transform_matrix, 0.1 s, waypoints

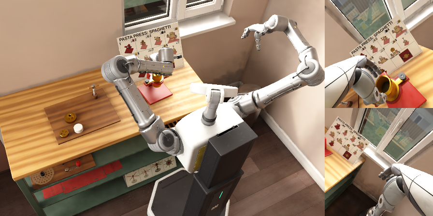R 384 -544 347, 0 0 -100, 100 0 0, 104, tips 9 -10 133, 25 112 135, 7 113 135, -11 113 131. L 555 -28 215, 0 0 -100, -100 6 0, 57, tips 13 -14 134, 26 -88 135, 7 -88 136, -11 -43 71. Base. Camera -575 711 1554, 51 -36 -78, -51 -86 6
right matrix: 0.000 1.000 -0.002 0.384 1.000 0.000 0.002 -0.544 0.002 -0.002 -1.000 0.347; gripper: 0.104; thumb: 0.009 -0.010 0.133; index: 0.025 0.112 0.135; middle: 0.007 0.113 0.135; ring: -0.011 0.113 0.131
left matrix: -0.064 -0.998 -0.001 0.555 -0.998 0.064 0.000 -0.028 0.000 0.001 -1.000 0.215; gripper: 0.057; thumb: 0.013 -0.014 0.134; index: 0.026 -0.088 0.135; middle: 0.007 -0.088 0.136; ring: -0.011 -0.043 0.071
base: 0.000 0.000 0.000

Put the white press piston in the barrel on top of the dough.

right matrix: 0.000 1.000 -0.001 0.384 1.000 0.000 0.001 -0.545 0.001 -0.001 -1.000 0.347
left matrix: -0.064 -0.998 -0.001 0.556 -0.998 0.064 0.000 -0.028 0.000 0.001 -1.000 0.215; thumb: 0.013 -0.014 0.135; middle: 0.007 -0.087 0.136
base: 0.000 0.000 0.001
